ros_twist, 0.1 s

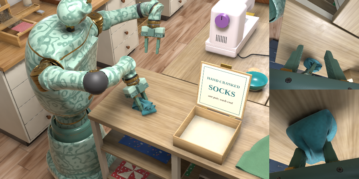R 492 -94 880, 42 -19 -89, 42 91 0, 30. L 445 192 995, 1 -42 -91, 100 3 0, 46. Base. Camera 931 -1200 1945, -31 71 -63, 94 34 -8

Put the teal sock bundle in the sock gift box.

right_twist: {linear: {x: 0.000, y: 0.000, z: 0.000}, angular: {x: 0.00, y: 0.00, z: 0.00}}
right_gripper: {position: 0.024}
left_twist: {linear: {x: 0.000, y: 0.000, z: 0.000}, angular: {x: 0.00, y: 0.00, z: 0.00}}
left_gripper: {position: 0.046}
cmd_vel: {linear: {x: 0.000, y: 0.000}, angular: {z: 0.00}}
